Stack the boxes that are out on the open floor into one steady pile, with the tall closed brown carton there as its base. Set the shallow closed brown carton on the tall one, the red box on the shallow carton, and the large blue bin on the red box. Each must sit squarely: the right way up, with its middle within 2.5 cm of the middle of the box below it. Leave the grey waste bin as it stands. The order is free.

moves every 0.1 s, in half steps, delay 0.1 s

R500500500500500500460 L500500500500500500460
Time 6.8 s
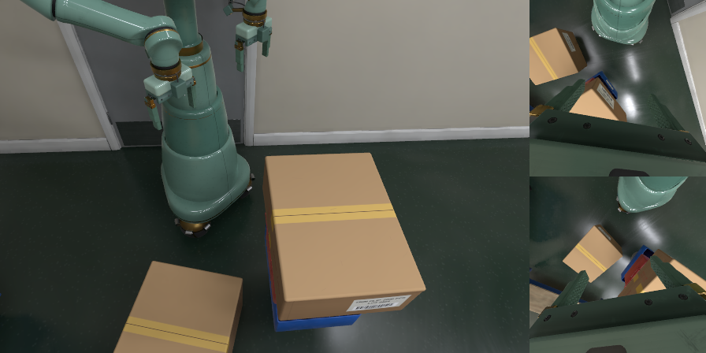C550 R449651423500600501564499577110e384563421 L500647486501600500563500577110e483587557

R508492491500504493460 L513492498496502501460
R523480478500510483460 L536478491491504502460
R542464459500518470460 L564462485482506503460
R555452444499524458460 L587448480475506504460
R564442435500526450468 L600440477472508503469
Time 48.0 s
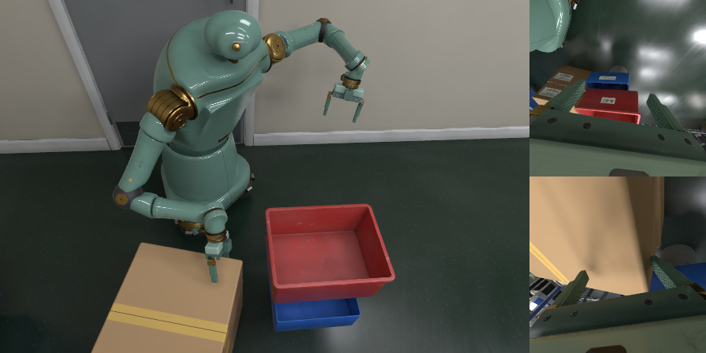C550 R477781372511588454524543587110e400727412 L588718509487593466598506480110e570671595

R505478524
R512448526e510510507
R518418514e523512498
R527392502e544518492
R538382497501500502500e573528491
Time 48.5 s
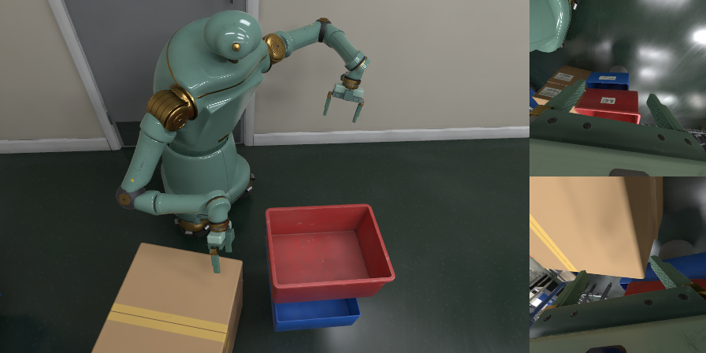C550 R480768376510587452525544586110e402728413 L588718509487593466598506480110e570671595

R563396488504498502500
R590420480508496504500
R614440475509496506500
R624452475511494504500
R626460478511492504500
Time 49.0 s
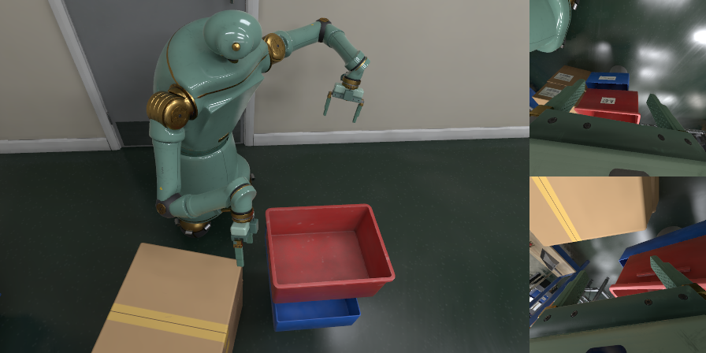C550 R502746372509590458521539590110e433735410 L588718509487593466598506480110e570671595

R627462483512492503500
R626466498512492503500
R628472517515490504500
R621484545516488505500
R611496569519486506500
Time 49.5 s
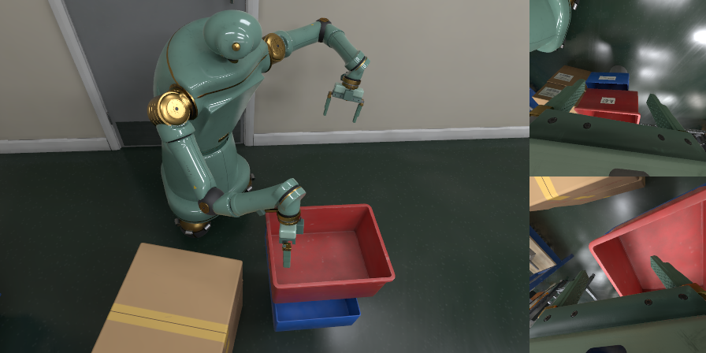C550 R535738372507595471511528595110e469725407 L588718509487593466598506480110e570671595

R593508595519486506500
R578518611519488506500e558480544
R564526622521488504500
R552528623518488504500
R548528624518488504500e526486528
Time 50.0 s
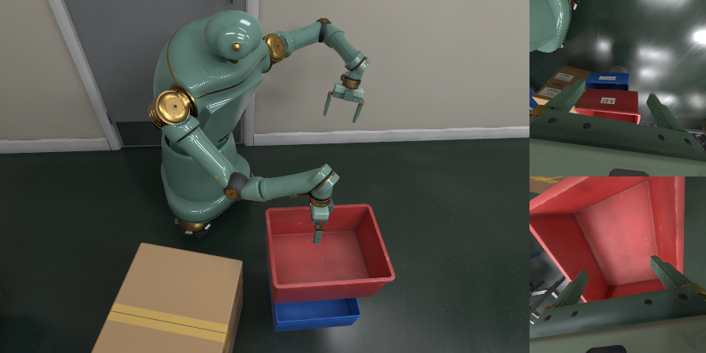C550 R557742399503599488498512599110e488716417 L588718509487593466598506480110e570671595

R542526613516490505500e521474502
R531522589515492504500e518474494
R522516563511494502500e515484506
R510506533e508494507
R503500510
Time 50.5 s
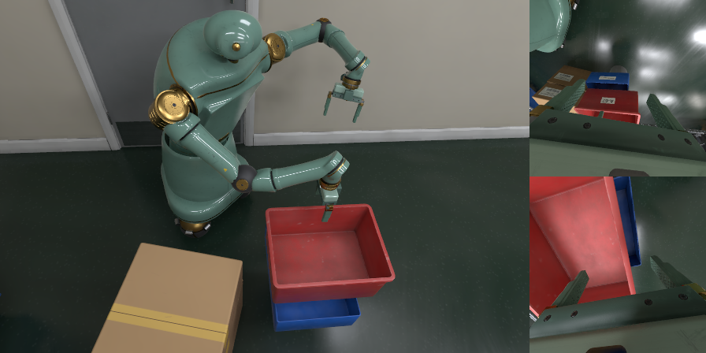C550 R565747423500600499491501600110e495711421 L588718509487593466598506480110e570671595

hold
hold
hold
hold
R498522501501500502460
R498544501501500502460
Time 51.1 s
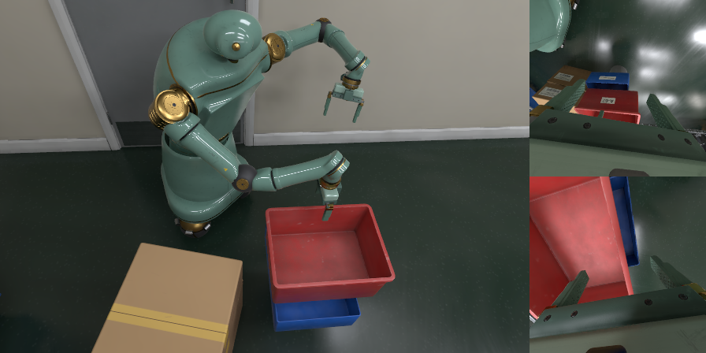C550 R565747423500600500491500600108e495711421 L588718509487593466598506480110e570671595

R498560504500500500467
R498566504
R498570504
R498568501
R498558501
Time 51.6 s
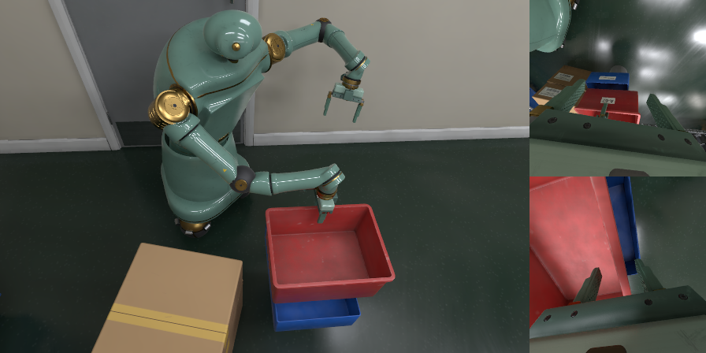C550 R565764424499600500491500600060e493715423 L588718509487593466598506480110e570671595

R498544501
R500522503
R498506501
hold
hold
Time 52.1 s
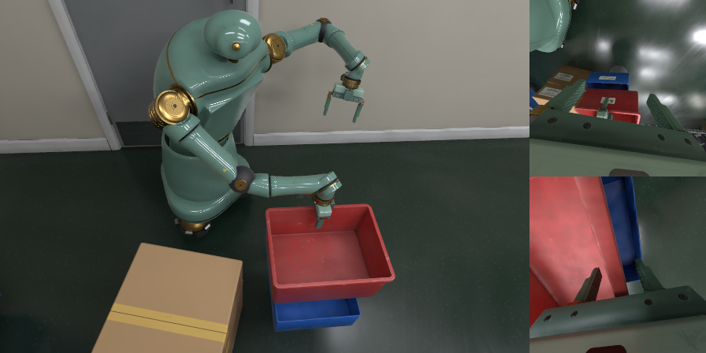C550 R565772424500600500491500600060e492716424 L588718509487593466598506480110e570671595

R500500500500500500460
R500500500500500500460
R500498500500500500460
R500498500500500500480
hold
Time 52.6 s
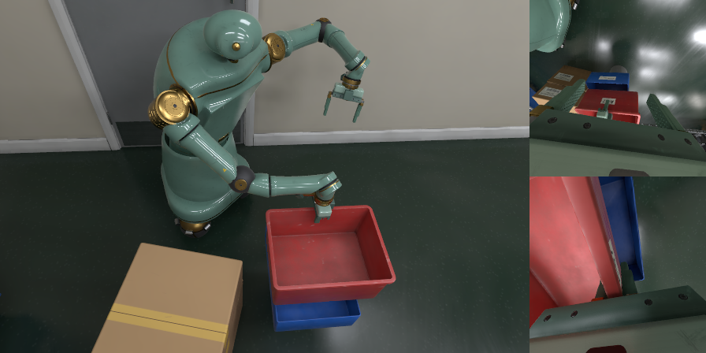C550 R565773424500600499491500600013e492716424 L588718509487593466598506480110e570671595

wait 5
R499498498
R498490494
R499480488
R502462479
R504448472
R504438465
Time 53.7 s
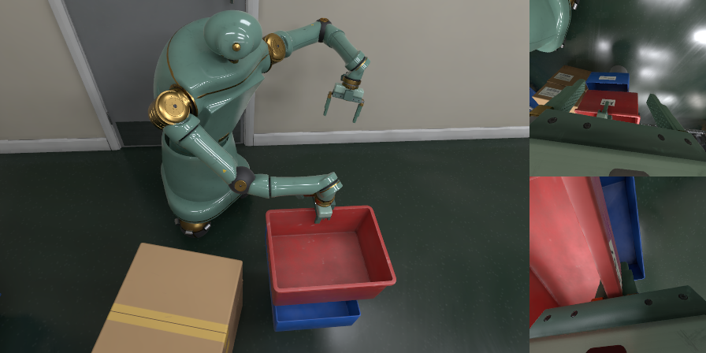C550 R565770422499600501491499600013e492715423 L588718509487593466598506480110e570671595

R503434460500500500500
R504426462504502499500
R502428463510502500500
R505430464507500500500
R505428464503500498500
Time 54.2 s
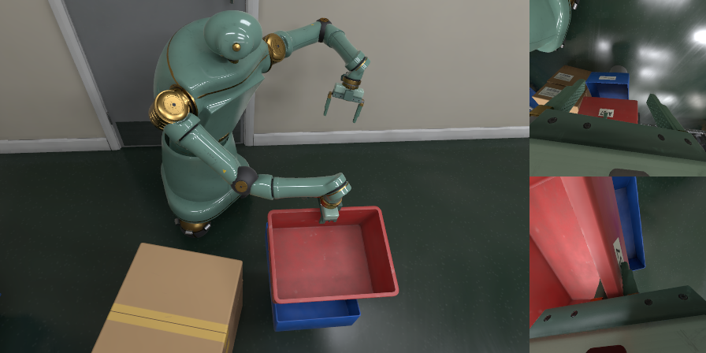C550 R566754413498599512491488599015e495708417 L588718509487593466598506480110e570671595

R505428466503500498500
R504434465505502496500
R504438465506500498500
R505438466504500499500
R506444471502500499500
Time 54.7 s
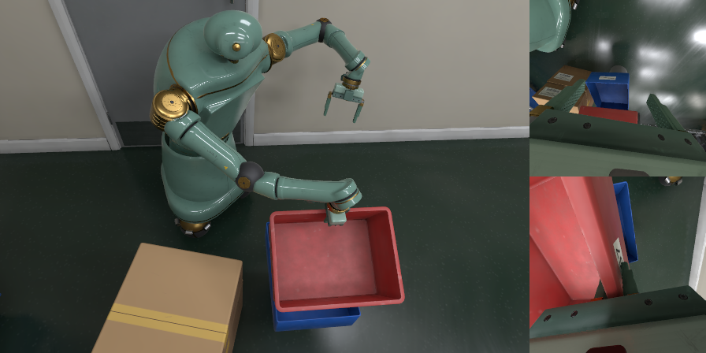C550 R566739405497596527491473596015e499696412 L588718509487593466598506480110e570671595

R505456476499502498500
R504474485
hold
hold
R500492497492500499500
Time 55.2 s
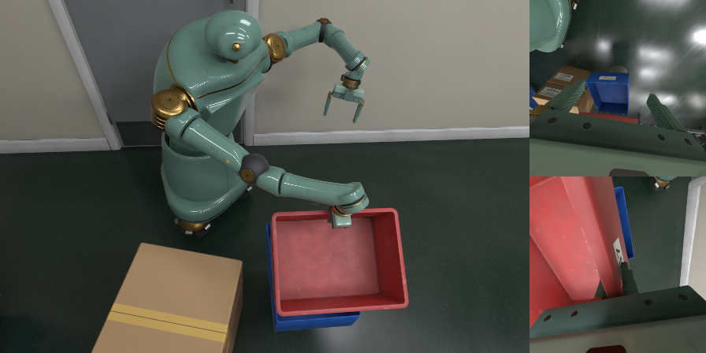C550 R567732401496595532492468594015e502686410 L588718509487593466598506480110e570671595

R500490497490500497500
R500490497489500498500
hold
hold
R502490499492500499500
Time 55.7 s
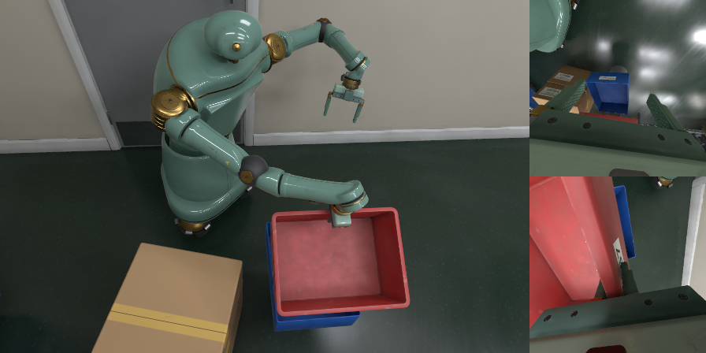C550 R567732401497595530492470595015e501687410 L588718509487593466598506480110e570671595

hold
R495486494
R484478489492500499500
R471466482492502499500e480522473
R462454479e463518453
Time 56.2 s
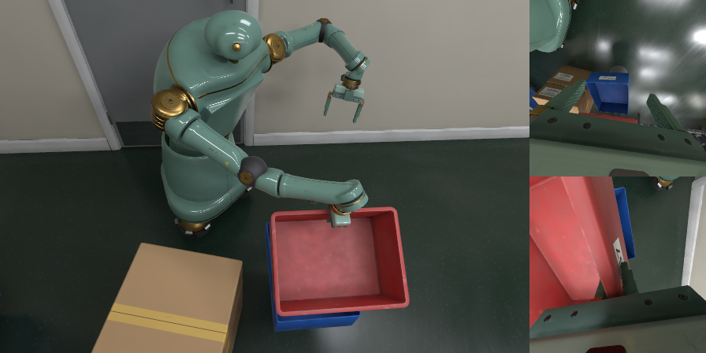C550 R566731400497595530492470595015e500689409 L588718509487593466598506480110e570671595

R447446472493502498500e443506427
R432442469493504498500e423490410
R417442462494506499500e407472402
R407444459493506500500e401460407
R403452457493506500500e395454416
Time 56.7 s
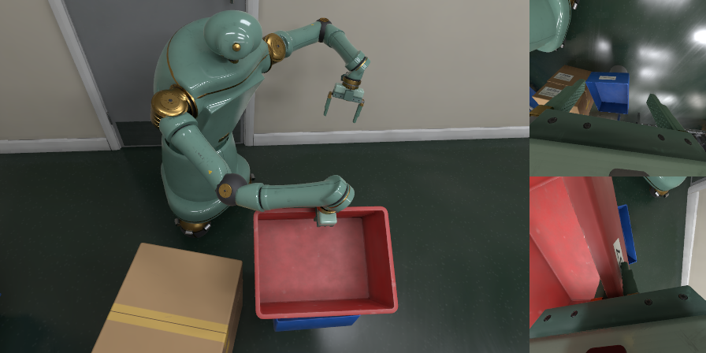C550 R551719393497595531495469595015e484688391 L588718509487593466598506480110e570671595

R402460456494506499500e393452430
R400466453494506499500e395464446
R399472451493506500500e398474461
R399480451493508500500e396474468
R399482451493508500500e395476476
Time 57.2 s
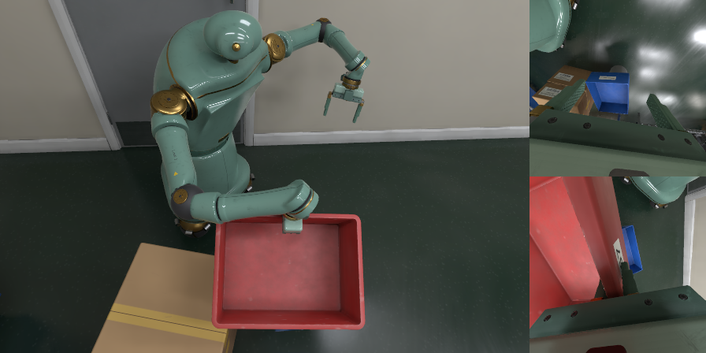C550 R526711381498595531500469595015e458680374 L588718509487593466598506480110e570671595

R399486451493508500500e404482485
R399486451491506502500e405484493
R399486451492506499500e407488499
R399488451493508500500e411486504
R397492449491508502500e414486509
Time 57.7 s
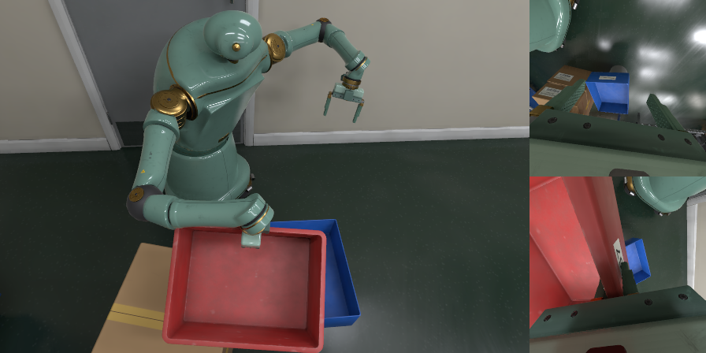C550 R501710369501595532505468595015e432677371 L588718509487593466598506480110e570671595

R396494451491506502500e415484513
R396492451491506502500
R396494451491506502500
R397494449491508502500
R399494451
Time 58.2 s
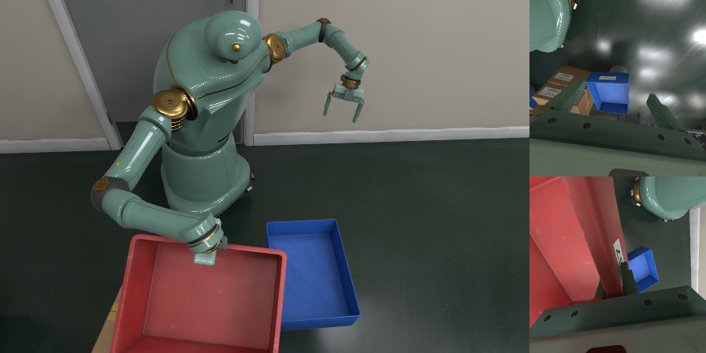C550 R474711356503595532510468594015e411674375 L588718509487593466598506480110e570671595

R400496453491506504500
R404496455491506504500
R414496459492506503500
R428500467492504503500
R449508475491504504500
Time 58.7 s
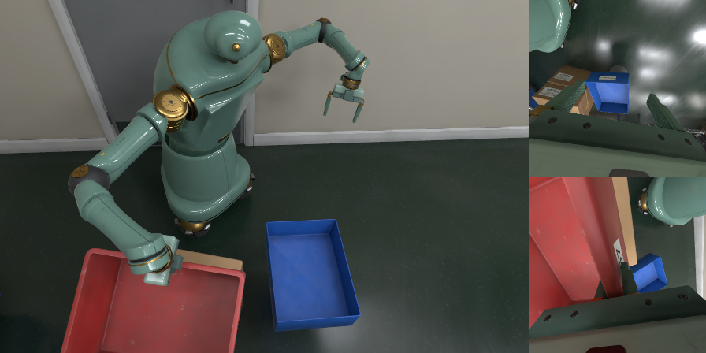C550 R450712344505595532514468594015e398670380 L588718509487593466598506480110e570671595

R474514485
R491510494
hold
R500492500
hold
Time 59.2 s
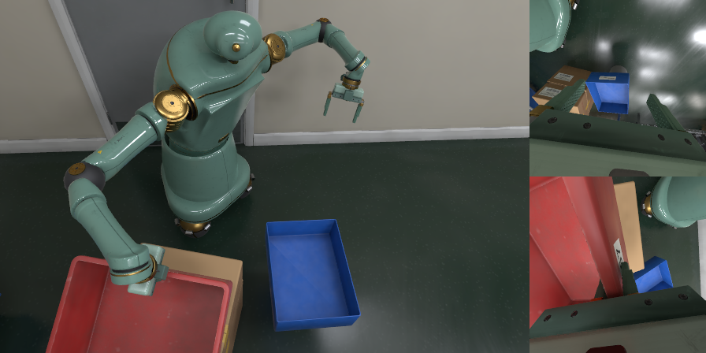C550 R443717341504595532516468593015e396669381 L588718509487593466598506480110e570671595

hold
hold
hold
R500488497
hold
hold
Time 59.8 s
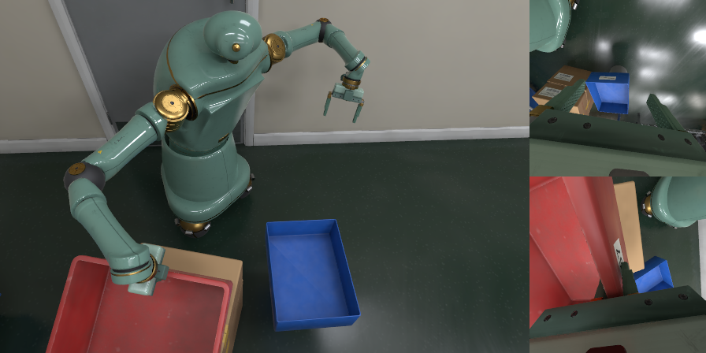C550 R443717341504595531516468594015e396669381 L588718509487593466598506480110e570671595

hold
hold
R499502496492500503500
R500514493
R501518494494500502500
